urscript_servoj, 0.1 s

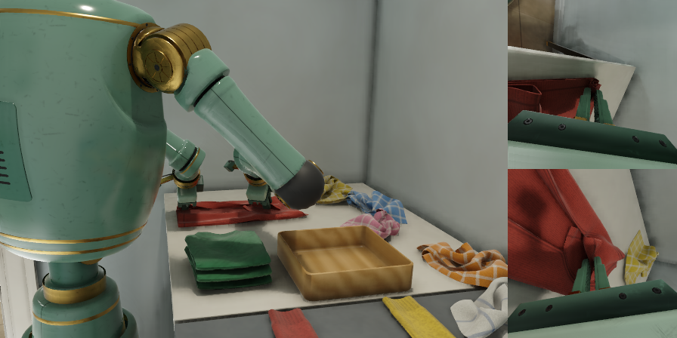R joints 23 44 -45 117 36 -74 155, 479 -209 832, 63 13 -77, 75 16 64, 9. L joints 71 -9 -113 91 98 -142 116, 371 -8 827, 49 44 -75, 56 51 66, 8. Torso joints 340. Base. Camera -596 -769 1222, 85 48 -24, 49 -87 1
servoj([0.4031, 0.7766, -0.7933, 2.0368, 0.6298, -1.2900, 2.7078]) # right
rq_move(234) # right
servoj([1.2375, -0.1518, -1.9644, 1.5863, 1.7152, -2.4769, 2.0170]) # left
rq_move(235) # left
set_torso([0.340])
set_base([0.000, 0.000, 0.0000])

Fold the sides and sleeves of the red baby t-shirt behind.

servoj([0.4027, 0.7727, -0.7935, 2.0377, 0.6189, -1.2911, 2.7094]) # right
rq_move(215) # right
servoj([1.2434, -0.1462, -1.9636, 1.5947, 1.7198, -2.4782, 2.0191]) # left
rq_move(222) # left
set_base([0.000, 0.000, -0.0001])
